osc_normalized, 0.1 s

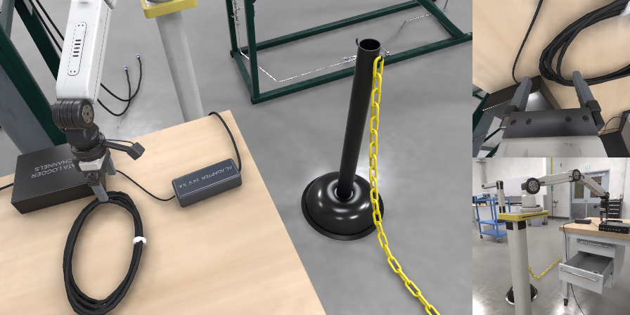R 699 -272 422, 10 -3 -99, 95 -29 11, 68. Camera 1305 -96 1084, -64 13 -75, 30 95 -10

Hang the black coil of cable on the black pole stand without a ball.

[-0.003, -0.011, -0.054, -0.001, 0.000, 0.035, -1.00]
